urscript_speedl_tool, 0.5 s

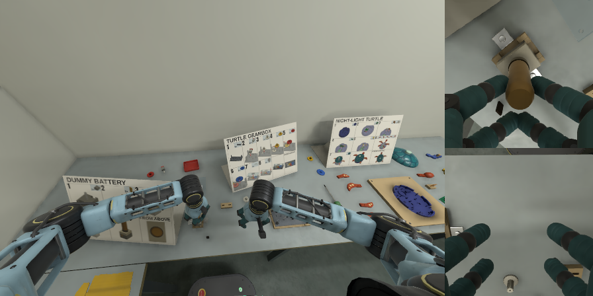R 118 633 209, 0 100 0, -100 0 -9, 48, tips 19 -32 130, 19 32 131, -19 32 131, -19 -32 131. L -99 642 233, 0 100 0, 56 0 83, 16, tips 18 16 130, 19 -16 131, -19 -6 128, -19 5 127. Base. Camera 743, 0 72 70, 100 0 0

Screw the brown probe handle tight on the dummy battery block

speedl(in_tool([0.000, 0.000, 0.000, 0.00, 0.00, 0.00]), a=5) # right
rq_move(144) # right
set_thumb([0.000, 0.000, 0.000]) # right
set_index([0.000, 0.000, 0.000]) # right
set_middle([0.000, 0.000, 0.000]) # right
set_ring([0.000, 0.000, 0.000]) # right
speedl(in_tool([0.005, 0.017, -0.001, 0.00, -0.01, -1.02]), a=5) # left
rq_move(176) # left
set_thumb([0.000, 0.041, 0.010]) # left
set_index([-0.003, -0.054, 0.016]) # left
set_middle([0.000, -0.054, 0.018]) # left
set_ring([0.000, 0.055, 0.019]) # left
set_base([0.000, 0.000, 0.000])
